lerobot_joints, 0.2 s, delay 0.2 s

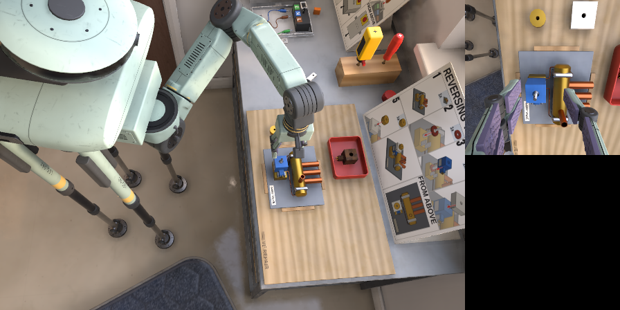R joints -67 112 63 118 57 101 17, 587 7 129, 0 0 -100, 97 25 -1, 58. Torso joints 560. Base. Camera 510 -438 1053, -7 39 -92, 98 17 0
{"j1.pos": -67.3, "j2.pos": 111.9, "j3.pos": 63.4, "j4.pos": 117.7, "j5.pos": 57.5, "j6.pos": 101.3, "j7.pos": 16.7, "grip.pos": 48, "t1.pos": 559.5, "forward.pos": 0.0, "left.pos": 0.0, "turn_left.pos": 0.0}

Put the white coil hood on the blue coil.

{"j1.pos": -71.3, "j2.pos": 108.7, "j3.pos": 64.4, "j4.pos": 114.9, "j5.pos": 61.6, "j6.pos": 103.7, "j7.pos": 24.8, "grip.pos": 48, "t1.pos": 559.5, "forward.pos": -0.1, "left.pos": 0.1, "turn_left.pos": 0.0}
